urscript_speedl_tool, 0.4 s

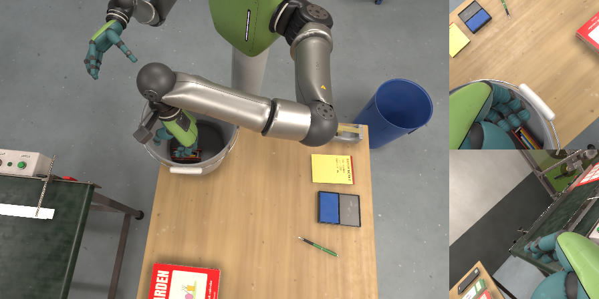R -318 712 496, 41 21 -89, -90 -6 -43, 96, tips 15 -12 123, 21 106 124, 4 106 125, -13 107 122, -28 104 102. L -142 700 245, -49 87 -5, -84 -46 29, 44, tips 15 -17 125, 21 -76 125, 4 -77 125, -12 -77 122, -27 -79 109. Camera 1027, 0 95 32, 100 0 0

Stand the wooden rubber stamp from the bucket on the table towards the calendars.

speedl(in_tool([0.000, 0.000, 0.000, 0.00, 0.00, 0.00]), a=5) # right
rq_move(0) # right
set_thumb([0.000, 0.000, 0.000]) # right
set_index([0.000, 0.000, 0.000]) # right
set_middle([0.000, 0.000, 0.000]) # right
set_ring([0.000, 0.000, 0.000]) # right
set_little([0.000, 0.000, 0.000]) # right
speedl(in_tool([-0.140, 0.004, 0.057, 0.22, 0.17, -0.67]), a=5) # left
rq_move(138) # left
set_thumb([0.000, 0.000, 0.000]) # left
set_index([0.000, 0.000, 0.000]) # left
set_middle([0.000, 0.000, 0.000]) # left
set_ring([0.000, 0.000, 0.000]) # left
set_little([0.000, 0.000, 0.000]) # left
